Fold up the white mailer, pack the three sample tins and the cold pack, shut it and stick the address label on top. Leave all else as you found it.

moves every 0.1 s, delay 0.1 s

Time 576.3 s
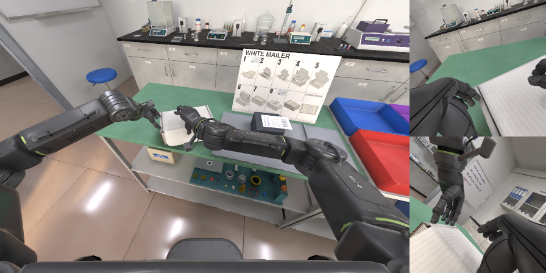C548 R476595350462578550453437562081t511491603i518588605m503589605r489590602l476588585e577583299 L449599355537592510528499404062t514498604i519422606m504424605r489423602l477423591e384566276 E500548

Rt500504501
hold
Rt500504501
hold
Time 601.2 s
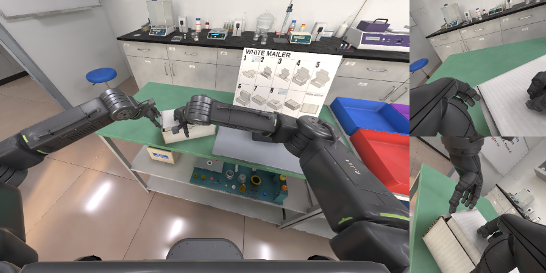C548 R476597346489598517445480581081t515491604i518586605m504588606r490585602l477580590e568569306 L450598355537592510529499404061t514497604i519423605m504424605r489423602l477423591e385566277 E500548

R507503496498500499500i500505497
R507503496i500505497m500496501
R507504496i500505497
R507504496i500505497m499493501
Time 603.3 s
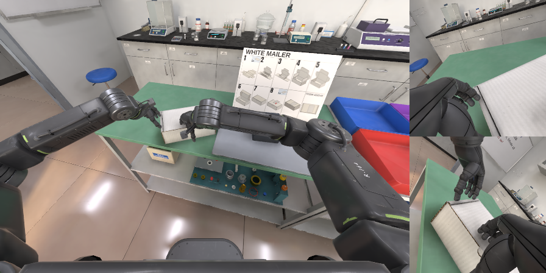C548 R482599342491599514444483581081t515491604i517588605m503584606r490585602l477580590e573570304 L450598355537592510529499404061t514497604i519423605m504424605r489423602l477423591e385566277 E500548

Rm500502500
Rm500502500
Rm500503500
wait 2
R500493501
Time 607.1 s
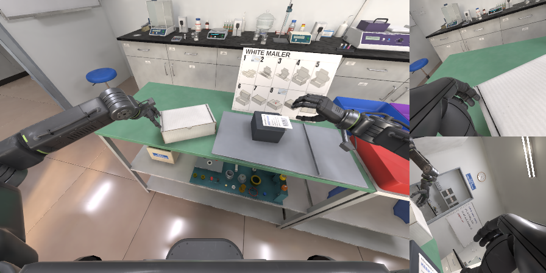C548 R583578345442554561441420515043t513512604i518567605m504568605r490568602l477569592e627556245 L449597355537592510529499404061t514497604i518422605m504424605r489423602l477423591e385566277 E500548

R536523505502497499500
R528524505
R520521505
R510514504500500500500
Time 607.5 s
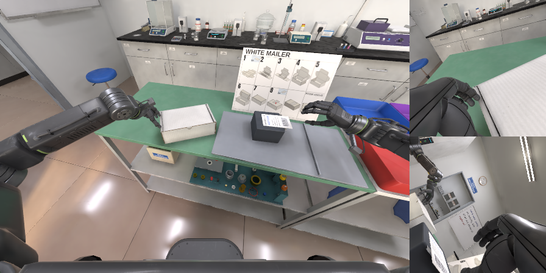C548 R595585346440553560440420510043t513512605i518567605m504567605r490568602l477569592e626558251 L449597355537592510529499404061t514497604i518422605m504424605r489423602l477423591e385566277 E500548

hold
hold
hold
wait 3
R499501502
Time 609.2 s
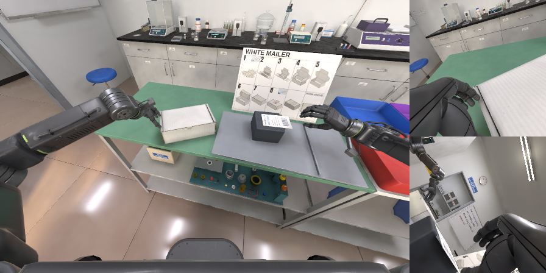C548 R595590347440552560441420510041t513513605i518566605m504566605r490567602l477568592e625560253 L449597355537592510529499404061t514497604i518422605m504424605r489423602l477423591e385566277 E500548

R489516506t500502500i500498500m500498500r499498500
R487513507t500508499i500496500m500497500l500498500
R485511509t500499500i500499500m500499500r500498500l500499500
R484508510t500499500m500499500l500498500
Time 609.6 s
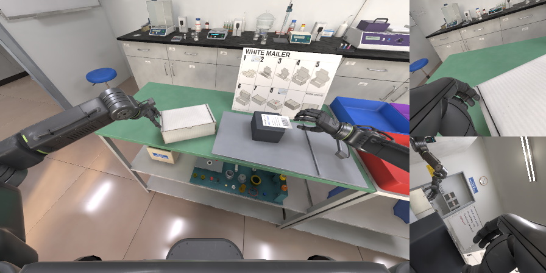C548 R591595349440552561441420509032t513518604i518563605m504564605r489565602l477567592e624562256 L449597355537592510529499404061t514497604i518422605m504424605r489423602l477423591e385566277 E500548

R483506510
R485504509
R488503507
R493502504
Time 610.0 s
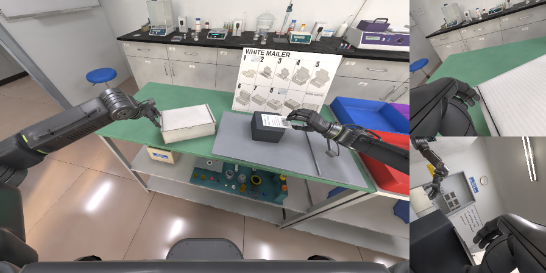C548 R586596352440552561441420510035t513516604i518563605m504563605r490564602l477566592e623563259 L449597355537592510529499404061t514497604i518422605m504424605r489423602l477423591e385566277 E500548

R496501502
hold
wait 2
R499499501t500505500i500495500m500495500r500495500l499496500
R500499500t500504500i500496500
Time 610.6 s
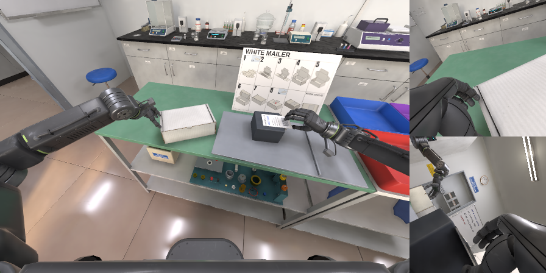C548 R585597352440552561441420510035t513516604i518563605m504563605r490564602l477565592e623563259 L449597355537592510529499404061t514497604i518422605m504424605r489423602l477423591e385566277 E500548

R500499500t500504500i500496500m500495500r500495500
Rt500504500i500496500m500495500r500495500l500495500
Rm500495500r500495500
Rt500504500i500496500m500495500r500495500l500495500
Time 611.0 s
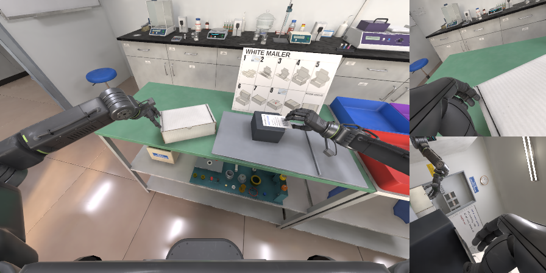C548 R585596352440552561441420510023t513521604i518557605m504556605r490557602l477560592e623563259 L449597355537592510529499404061t514497604i518422605m504424605r489423602l477423591e385566277 E500548

Rt500504500i500496500m500495500r500495500l500495500
Rt500504500i500496500m500495500r500495500l500494500
Rt500504500i500496500m500495500r500495500l500494500
Rt500504500i500496500m500495500r500495500l500494500
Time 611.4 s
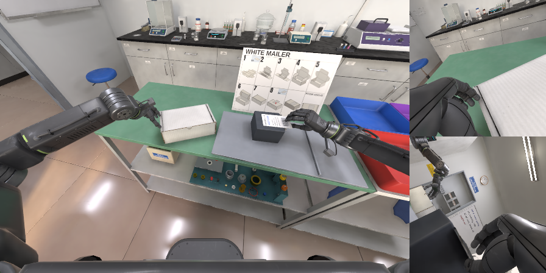C548 R585596352440552561441420510013t513525604i518553605m504550605r490550602l477553592e623563259 L449597355537592510529499404061t514497604i518422605m504424605r489423602l477423591e385566277 E500548

Rt500504500i500496500m500495500r500495500l500494500
Rt500504500i500496500m500495500r500495500l500494500
Rt499504500i500496500m500495500r500496500
Rt499504500i500496500
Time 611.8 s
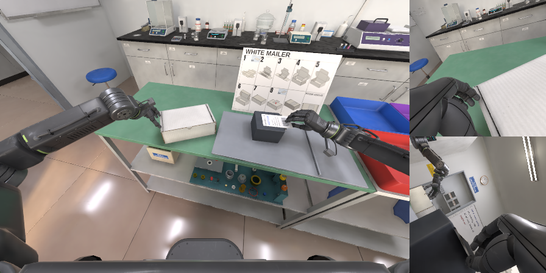C548 R585596352440552561441420510003t513530604i518548605m504544605r490544603l476546592e623563259 L449597355537592510529499404061t514497604i518422605m504424605r489423602l477423591e385566277 E500548

Rt500505500i500495500
Rt500505500i500497500
Rt501504499i500498499r500495500l500495500
Rt501508497i500496498m500497499
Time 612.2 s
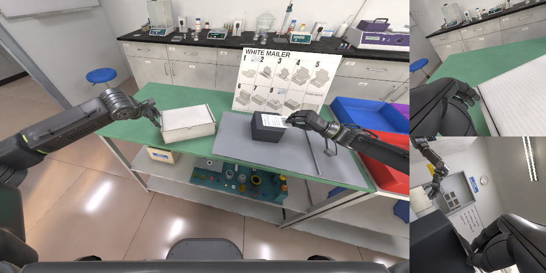C548 R585596352440552561441420510000t512532605i518546606m504542606r490543602l477544592e623563259 L449597355537592510529499404061t514497604i518422605m504424605r489423602l477423591e385566277 E500548

Rt502512495i499493497m500496498
Rm500495497
R499501501t501509496
Rt501508497i500493497m501494497
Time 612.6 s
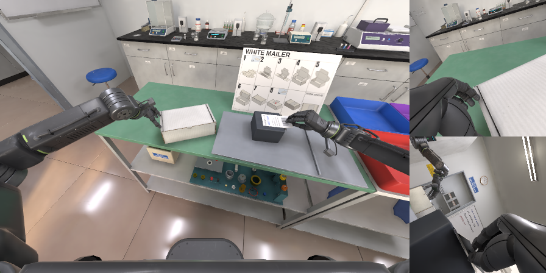C548 R585596352440552561441420509000t513535604i517545605m503542606r490538603l477540592e623563259 L449597355537592510529499404061t514497604i518422605m504424605r489423602l477423591e385566277 E500548

hold
R500499501
R499497501m500495497
R499495501
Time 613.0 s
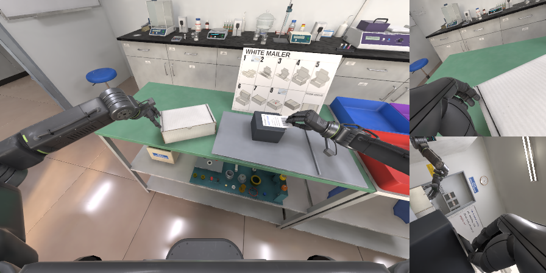C548 R585596352440552561441420509000t513535604i518545605m504542606r490538602l477539592e623563258 L449597355537592510529499404061t514497604i518422605m504424605r489423602l477423591e385566277 E500548

R498494501t500507497i499495498
R498493501t500505498i499497499m500497498r500499499
R499493501i500498499
R499493501m500497499
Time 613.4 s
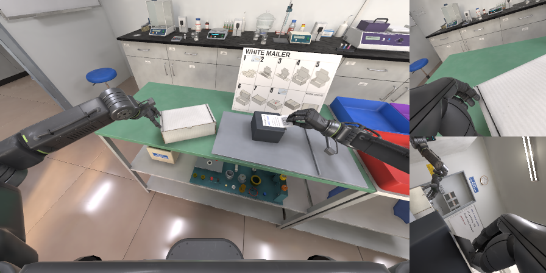C548 R585594352440552561441420510000t513535604i517543605m504541605r490538602l477539592e623562258 L449597355537592510529499404061t514497604i518422605m504424605r489423602l477423591e385566277 E500548

R499493502
R498493502
R498493501
R498493501
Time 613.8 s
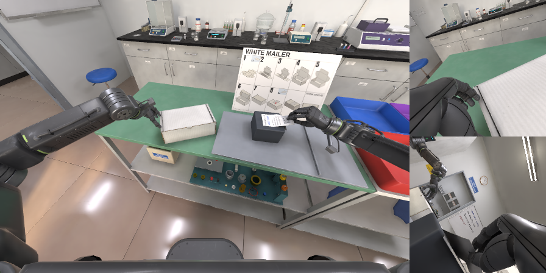C548 R584591352440552561441420510000t513535604i518544604m504541605r490537602l477539592e624561257 L449597355537592510529499404061t514497604i518422605m504424605r489423602l477423591e385566277 E500548

R498493501
R498493501
R497493501
R497493501
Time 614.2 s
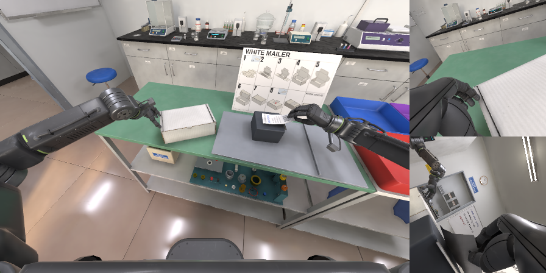C548 R584589353440552561441420510000t513535603i518544604m504541605r490537602l477539592e624561257 L449597355537592510529499404061t514497604i518422605m504424605r489423602l477423591e385566277 E500548

R497493501
R497494501
R497494501t499504499
R497494501
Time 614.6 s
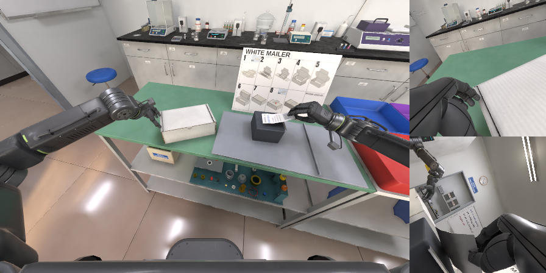C548 R583587353440552561441420510000t513535603i518544604m504541605r490537602l477539592e624560256 L449597355537592510529499404061t514497604i518422605m504424605r489423602l477423591e385566277 E500548

R497493501
R498493501
R498493502
R497494502
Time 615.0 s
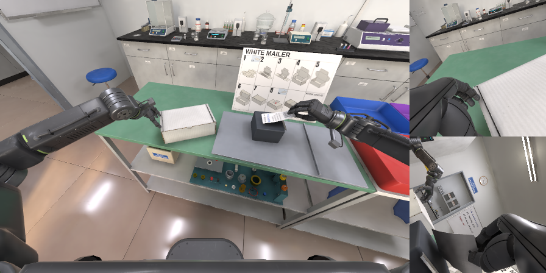C548 R582584353440552561441420510000t513535604i518544604m504541605r490537602l477539592e624559256 L449597355537592510529499404061t514497604i518422605m504424605r489423602l477423591e385566277 E500548

R496494502
R496494501
R497493501
R498493501
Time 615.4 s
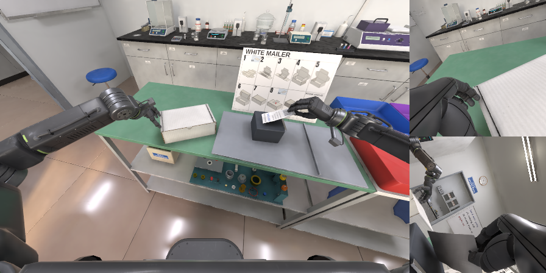C548 R581582353440552561441420510000t513535604i518544604m504541605r490537602l477539592e624559255 L449597355537592510529499404061t514497604i518422605m504424605r489423602l477423591e385566277 E500548

R498493501
R498493501
R498493501
R498494502m500496498
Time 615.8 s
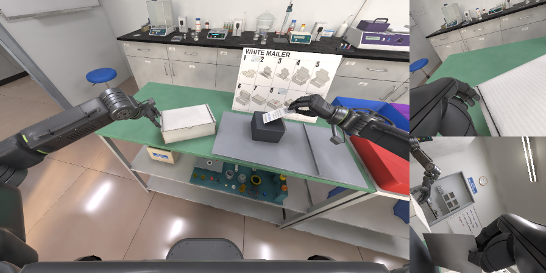C548 R581580353440552561441420510000t513535604i518544604m504541605r490537602l477539592e625558255 L449597355537592510529499404061t514497604i518422605m504424605r489423602l477423591e385566277 E500548

R498495502
R497495502
hold
hold
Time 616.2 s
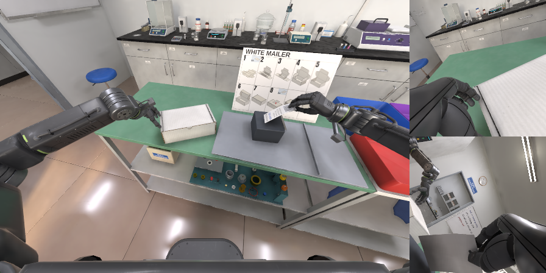C548 R580577353440552561441420510000t513535604i518544604m503540605r490537602l477539592e625558255 L449597355537592510529499404061t514497604i518422605m504424605r489423602l477423591e385566277 E500548

hold
hold
R498495501
R495488501
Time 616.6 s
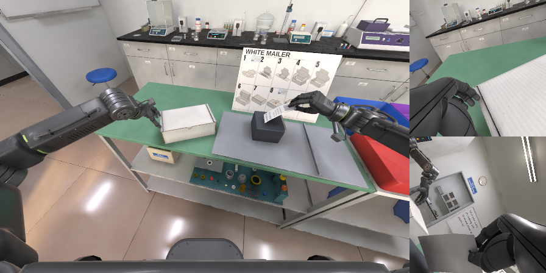C548 R580577353440552561441420510000t513535604i518544604m503540605r490537602l477539592e625558255 L449597355537592510529499404061t514497604i518422605m504424605r489423602l477423591e385566277 E500548

R488481502500502500500
R480478502500505499500
R472481502501507499500
R466485501501508499500
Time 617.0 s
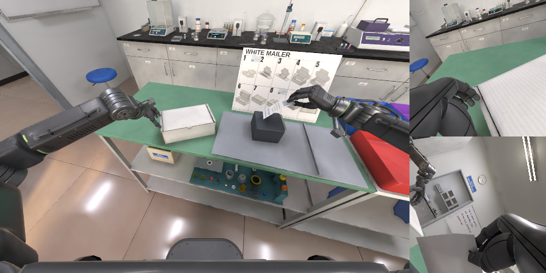C548 R574570354443552564440421512000t513535604i518544604m503540605r490537602l477539592e625556254 L449597355537592510529499404061t514497604i518422605m504424605r489423602l477423591e385566277 E500548

R463491501502509499500t499506498
R462494501502509499500t499507497
R461496501502509499500t499508497i499497499m501496497
R461497501502510499500t499508497i499496499m501495497
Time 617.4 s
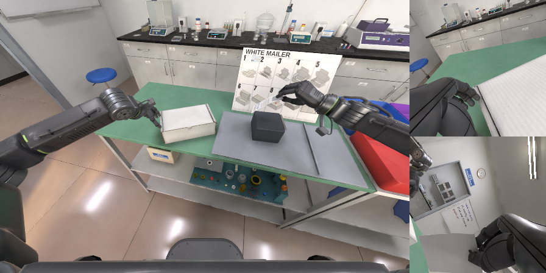C548 R562567354451551570441421516000t512535604i518544605m503540605r490537602l477539592e625557253 L449597355537592510529499404061t514497604i518422605m504424605r489423602l477423591e385566277 E500548

R462499501501510498500t499506498m501496498
R463500501501511498500t499505498i500496499
R464502501501510498500t499504498i500497499m500497498
R467503500501509498500t499505498e485557512
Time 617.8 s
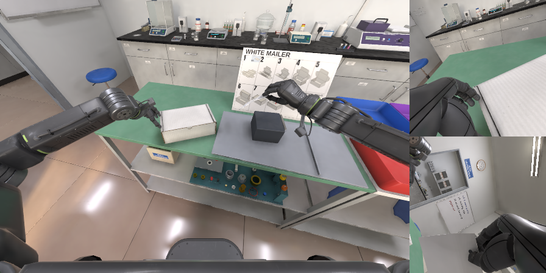C548 R551567355459551576442422521000t512535604i517544605m504540605r490537602l477539592e624560256 L449597355537592510529499404061t514497604i518422605m504424605r489423602l477423591e385566277 E500548

R470503500501509498500t499507498
R471502500502511499500t499506498i500498499
R469501502503512499500t499505498
R466500504503514499500t499506498i500497499
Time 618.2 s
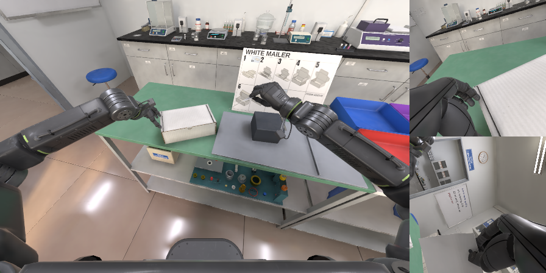C548 R539568355470551581443423527000t512535604i517544605m504540604r490537602l477539592e615585262 L449598355537592510529499404061t514497604i518422605m504424605r489423602l477423591e385566277 E500548

R463499505503514498500i500496498
R462499504502514498500t499508497i500495498m500496498
R462500503502513499500
R461501502502513499500t499507497i500497499e446531524
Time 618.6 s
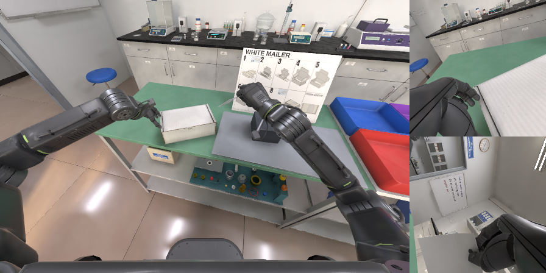C548 R528568356484549586446423534000t512535604i518544605m503540604r490537602l477539592e598602271 L450598355537592510529499404062t514497604i518422605m504424605r489423602l477423591e385566277 E500548

R461502503502513499500t499505498
R460502505502512498500
R460503507502512498500t499506498 L503512500
R461506508502512498500t499508497i499496498
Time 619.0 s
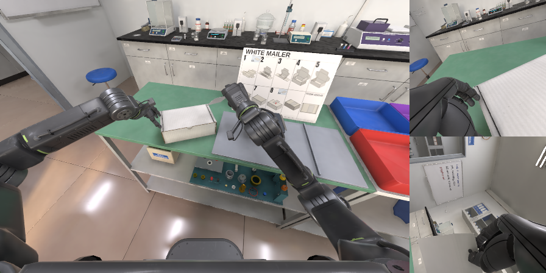C548 R515568358498547588450423540000t512535604i518544605m503540604r490537602l477539592e579609278 L450597355537592510529499404062t514497604i518422605m504424605r489423602l477423591e385566277 E500548

R461508508502512498500
R462510507502512498500e454505509
R462511507502511498500t499506498i500497499e464496514
R463511508502511498500t499507497i500496499e469491516
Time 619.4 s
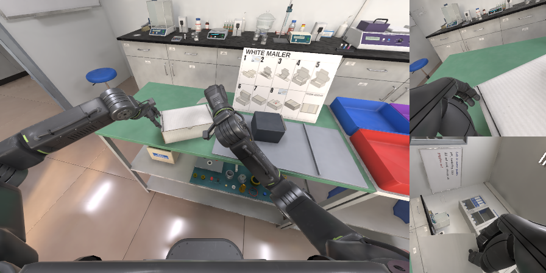C548 R503571360511545589454423545000t512535604i517544604m503540604r490537602l477539592e563612281 L450598355537592510529499404062t514497604i519423605m504424605r489423602l477423591e385566277 E500548

R463512508502511498500t499508497
R464512506502511499500
R464513504502510499500t499506498i500497499e458498502
R464513500502509499500t499507497i500496498e463496503
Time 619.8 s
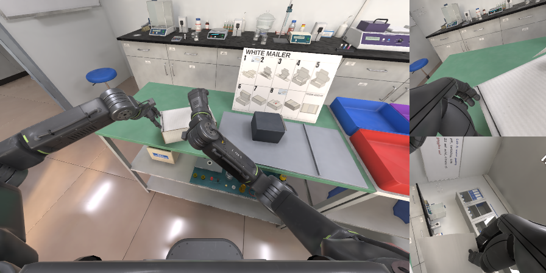C548 R491575362523543587459423549000t512535604i517544605m503540604r490537602l477539592e550611284 L450598355537592510529499404062t514497604i519423605m504424605r489423602l477423591e385566277 E500548

R466513497501508499500t499508497e472490508
R472511495501506499500e481487511
R479509495501505499500e489486512
R488505497
